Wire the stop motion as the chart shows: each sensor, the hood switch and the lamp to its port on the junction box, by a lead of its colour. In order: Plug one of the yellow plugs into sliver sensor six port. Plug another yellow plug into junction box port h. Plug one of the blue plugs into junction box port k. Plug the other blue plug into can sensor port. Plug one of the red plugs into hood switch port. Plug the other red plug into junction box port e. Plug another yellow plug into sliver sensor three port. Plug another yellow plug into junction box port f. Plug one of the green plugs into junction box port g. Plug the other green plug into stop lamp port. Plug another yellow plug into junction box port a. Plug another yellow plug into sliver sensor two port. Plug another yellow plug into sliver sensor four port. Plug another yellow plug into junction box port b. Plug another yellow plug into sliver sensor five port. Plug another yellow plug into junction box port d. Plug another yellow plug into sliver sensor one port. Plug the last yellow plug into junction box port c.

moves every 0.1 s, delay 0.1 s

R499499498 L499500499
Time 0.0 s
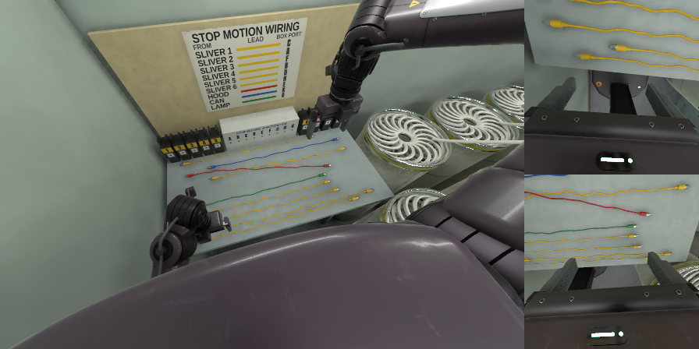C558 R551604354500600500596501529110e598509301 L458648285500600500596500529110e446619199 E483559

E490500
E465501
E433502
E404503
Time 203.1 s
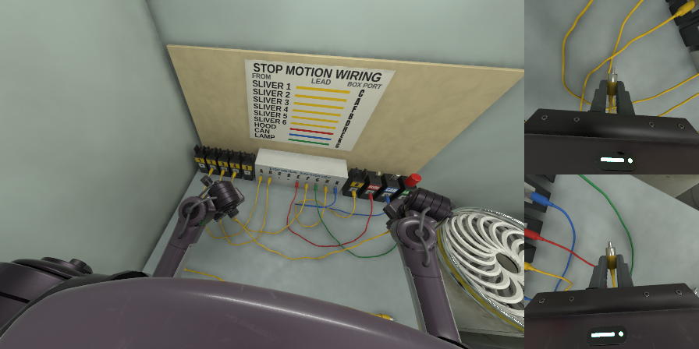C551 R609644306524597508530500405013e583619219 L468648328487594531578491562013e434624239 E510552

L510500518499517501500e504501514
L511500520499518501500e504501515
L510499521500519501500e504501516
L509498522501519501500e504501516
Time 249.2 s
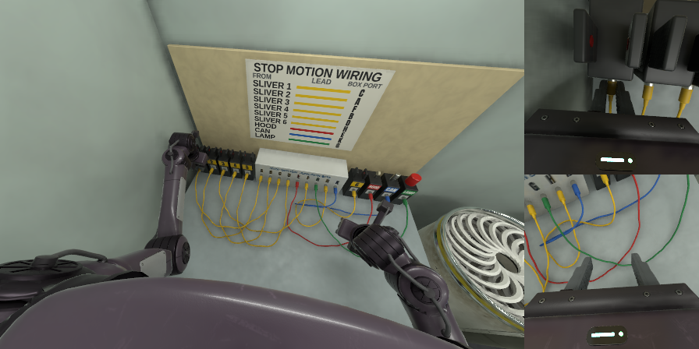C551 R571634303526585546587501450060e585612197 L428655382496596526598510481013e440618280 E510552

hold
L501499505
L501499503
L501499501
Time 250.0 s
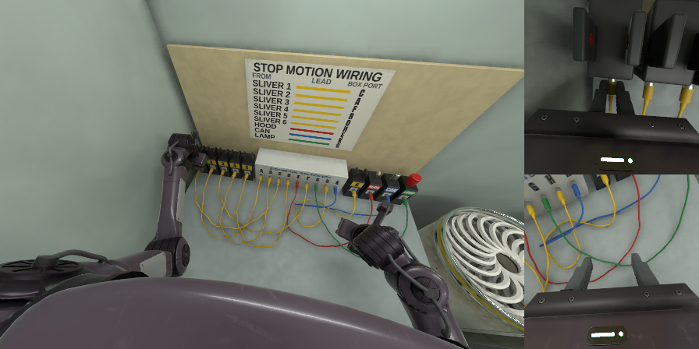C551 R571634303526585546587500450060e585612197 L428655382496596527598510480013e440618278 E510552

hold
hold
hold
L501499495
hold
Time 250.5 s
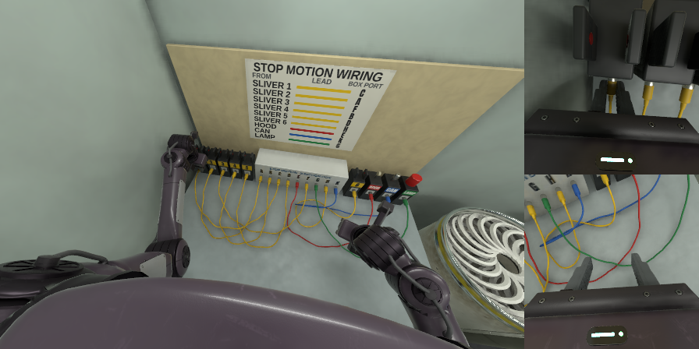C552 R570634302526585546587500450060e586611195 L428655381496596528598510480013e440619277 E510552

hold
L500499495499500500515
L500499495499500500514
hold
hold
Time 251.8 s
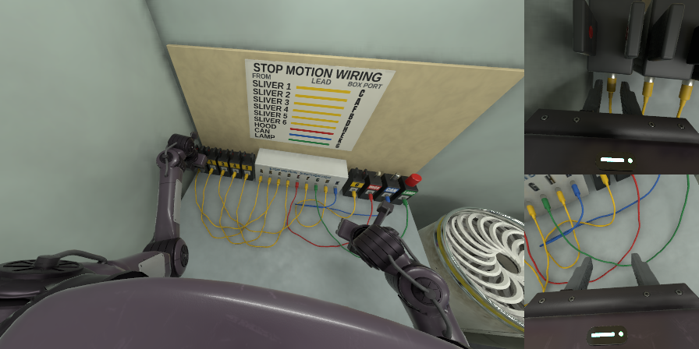C551 R570634302526585546587501450060e586611196 L428654380495596529598511481027e439619277 E510552

L501478489509500498500
L501480483509500498500
L502487477507499498500
L503492473506499498500
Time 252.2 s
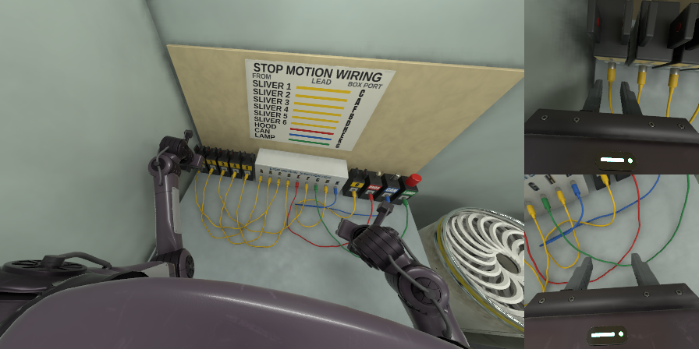C551 R570635302526585546587500450060e586611196 L428647377498592539598510482027e444622269 E510552

L503493472506499498500
L503494472506499498500
L502494473506499498500
L502495481
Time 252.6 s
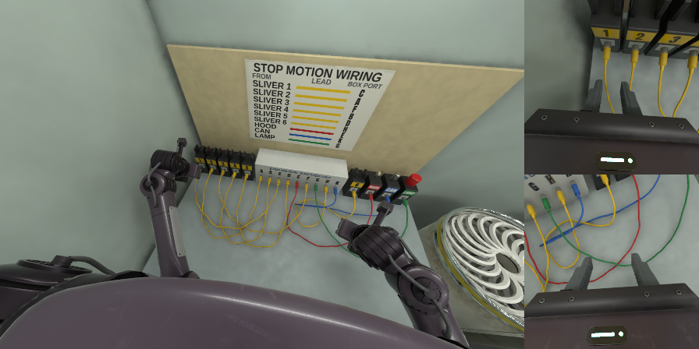C551 R570635302526585546587500450060e586611196 L430643365500588548598509484027e453624256 E510552

L501497492501500499500e503500499
Le496500508
Le494501509
Le494501508
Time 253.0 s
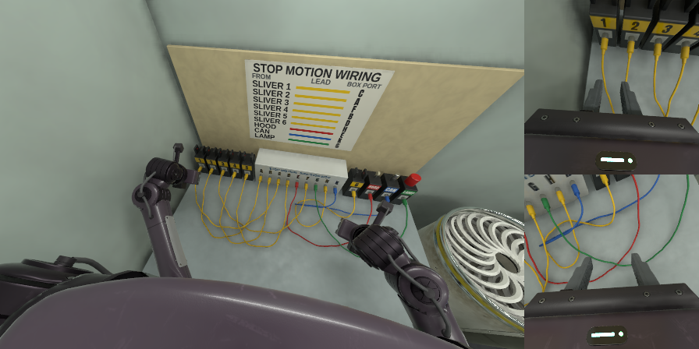C551 R570635303526585546587501450060e585611197 L430642359501586552599508485027e455624253 E510552

Le492501510
L500499497501500500533e487501513
L501497489502500499500
L500496478504499498500e506500488
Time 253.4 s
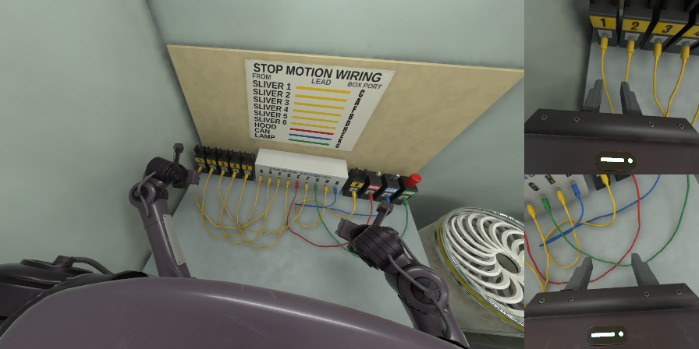C551 R570635302526585546587501450060e585611197 L431641359501585552599508485027e453624255 E510552

L502494472506499498500e507500476
L503492471506499498500e503500475
L503494477504499498500e499499479
L502496485503500498500e495499482
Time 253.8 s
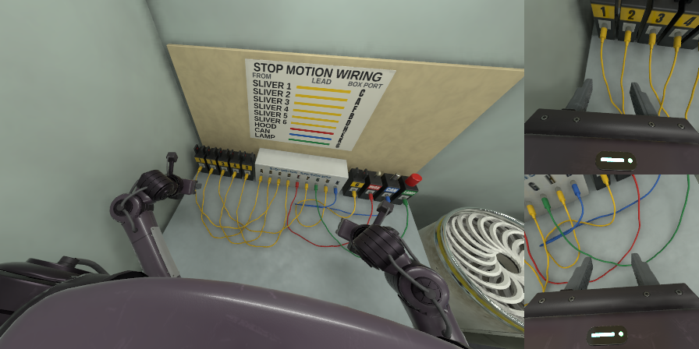C551 R570634302526585546587500450060e585612196 L431639349502582558599507487058e456624246 E510552

L500499493
L500500497
L500500499500500500500
hold
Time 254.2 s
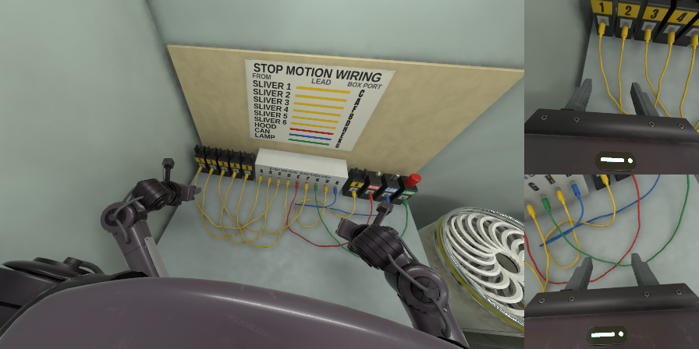C551 R571635303526585546587500450060e586612197 L432638344504579561599505487060e455624242 E510552

hold
hold
hold
hold
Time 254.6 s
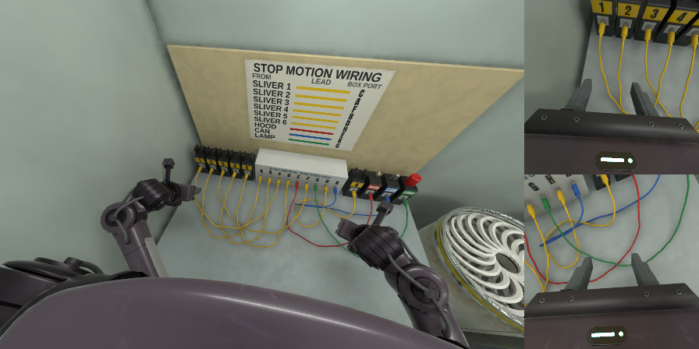C551 R570635303526585546587501450060e586611197 L432638344504579561599505487060e455624241 E510552

hold
hold
hold
hold
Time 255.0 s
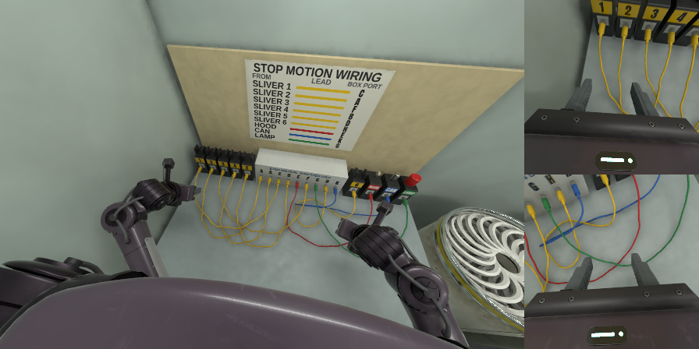C551 R570635302526585546587500450060e586611197 L432638344504579561599505487060e455624241 E510552

hold
hold
hold
hold
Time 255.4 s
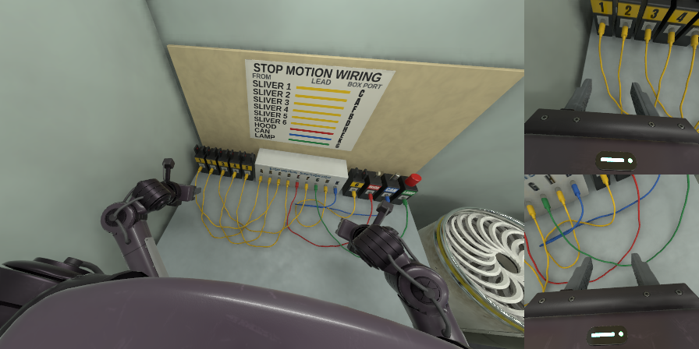C551 R570635303526585546587501450060e586611197 L432638344504579561599505487060e455624241 E510552

done
